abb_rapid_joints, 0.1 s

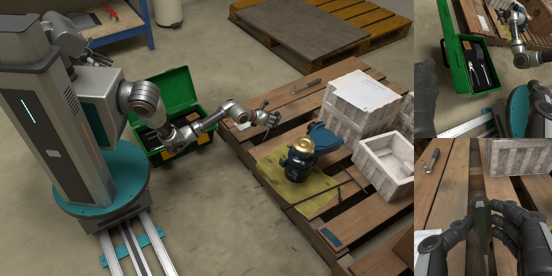R joints 16 2 53 96 -14 -45 88, 437 -771 260, 48 -74 -47, -81 -58 7, 21, tips 0 -21 145, 23 17 147, 0 18 147, -23 18 147. L joints 30 23 -10 128 91 -96 95, 487 96 488, -3 -86 -51, -87 -23 43, 126, tips 0 76 145, 23 -74 147, 0 -74 147, -23 -74 147. Torso joints 134. Base. Camera -806 -661 1399, 68 13 -72, 15 -99 -4
T_ROB_R: MoveAbsJ [15.6,2.1,52.6,96.4,-13.6,-45.3,87.5], vmax, fine, tool0;
T_ROB_R: g_MoveTo 21.0;
T_ROB_R: Set_thumb [0.0,-21.1,144.8];
T_ROB_R: Set_index [23.0,17.4,146.9];
T_ROB_R: Set_middle [0.0,17.6,146.7];
T_ROB_R: Set_ring [-23.0,17.7,146.7];
T_ROB_L: MoveAbsJ [30.0,23.0,-10.5,128.3,90.8,-96.5,95.1], vmax, fine, tool0;
T_ROB_L: g_MoveTo 126.1;
T_ROB_L: Set_thumb [0.0,75.7,144.9];
T_ROB_L: Set_index [23.0,-74.1,146.5];
T_ROB_L: Set_middle [0.0,-74.1,146.5];
T_ROB_L: Set_ring [-23.0,-74.1,146.5];
Set_torso [133.5];
Set_base [0.0,0.0,0.0];

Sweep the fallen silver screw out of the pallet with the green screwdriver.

T_ROB_R: MoveAbsJ [15.1,1.2,53.7,91.8,-14.0,-39.6,88.0], vmax, fine, tool0;
T_ROB_R: g_MoveTo 6.1;
T_ROB_R: Set_thumb [0.0,1.1,135.5];
T_ROB_R: Set_index [23.0,4.6,142.0];
T_ROB_R: Set_middle [0.0,5.6,142.6];
T_ROB_R: Set_ring [-23.0,5.6,142.7];
T_ROB_L: MoveAbsJ [30.0,23.0,-10.4,128.3,90.9,-96.5,95.2], vmax, fine, tool0;
Set_base [-0.1,0.0,0.0];
